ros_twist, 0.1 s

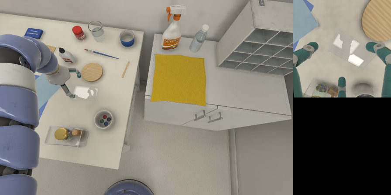R 857 -365 94, 6 6 -100, -68 -73 -8, 106, tips 0 -61 147, 52 30 146, -53 30 147. Camera 426 -494 710, 24 -21 -95, -60 -80 2

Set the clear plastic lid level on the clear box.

twist: {linear: {x: 0.002, y: -0.001, z: -0.069}, angular: {x: 0.00, y: 0.00, z: 0.00}}
gripper: {position: 0.106}
thumb: {thumb_x: 0.000, thumb_y: 0.000, thumb_z: 0.000}
index: {index_x: 0.000, index_y: 0.000, index_z: 0.000}
middle: {middle_x: 0.000, middle_y: 0.000, middle_z: 0.000}
